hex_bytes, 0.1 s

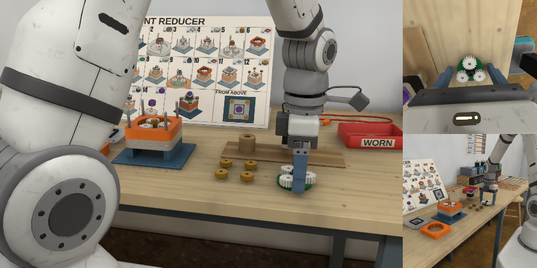R 172 315 626, 0 100 0, -23 0 -97, 80. Base. Camera 334, 0 35 94, 100 1 0

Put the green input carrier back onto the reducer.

80180180980080080045D800800800
